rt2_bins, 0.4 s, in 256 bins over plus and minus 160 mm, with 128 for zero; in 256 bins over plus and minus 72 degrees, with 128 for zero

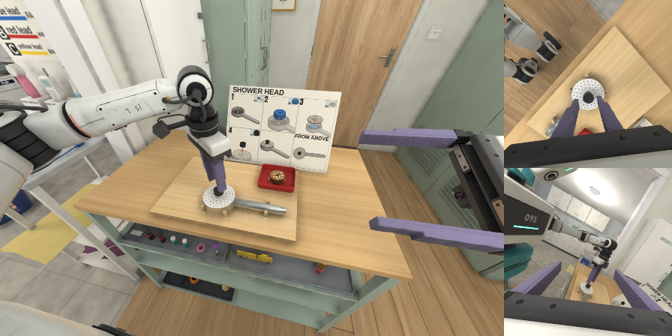R 380 -88 296, -7 100 -7, 94 9 34, 128. L 468 227 110, 5 -1 -100, 55 83 2, 44. Camera 152 25 464, 73 22 -64, 29 -96 0

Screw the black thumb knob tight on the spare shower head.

0 128 128 128 128 128 128 0 110 129 157 123 113 148 105
